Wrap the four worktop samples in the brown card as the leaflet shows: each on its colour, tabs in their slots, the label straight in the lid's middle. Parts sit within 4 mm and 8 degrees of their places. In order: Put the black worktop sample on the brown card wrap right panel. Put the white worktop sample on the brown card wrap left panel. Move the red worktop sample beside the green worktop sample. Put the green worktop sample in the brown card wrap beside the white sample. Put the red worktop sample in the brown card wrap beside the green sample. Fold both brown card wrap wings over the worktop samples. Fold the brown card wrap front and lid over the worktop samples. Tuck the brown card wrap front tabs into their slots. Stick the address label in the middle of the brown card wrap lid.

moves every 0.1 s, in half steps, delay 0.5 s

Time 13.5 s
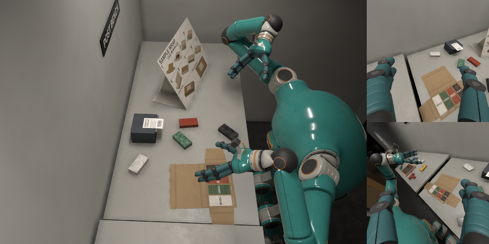C548 R563685474455544422433541561126t500425646i512574647m488574647e560706570 L525704391421550536545507589126t500575645i512426647m488426647e590727320

hold
R500494500 L500494500
R503484499e508482503 L503482499e516476498
R504468500499500502500e515468507 L503466499499500502500e525456495
R506454502e518456509 L504452500501500503500e527442496
R504448500501500503500e518450505 L503446502e527434496
R503444499e518448502 L503442499e524430496
R503450499e515454503 L503448499499500502500e520442499
R504456500e518458505 L503452499e519448500
R504458500e519460507 L502458501e517452499
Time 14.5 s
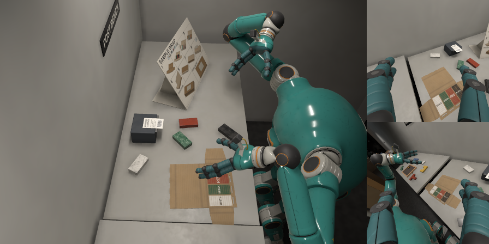C548 R564680474455543422432540561126t500425646i512574647m488574647e562702571 L525698391420549536545508589126t500575645i512426647m488426647e592721319

R502460501e520464506 L502462501500500500500e519454500
R503458499499500502500e526462507 L503456499e521450501
R501460498e528464508 L501458498e522452502
R499462502e527466506 L500462500e521454504
R497466501e528472504 L497468501e518460505
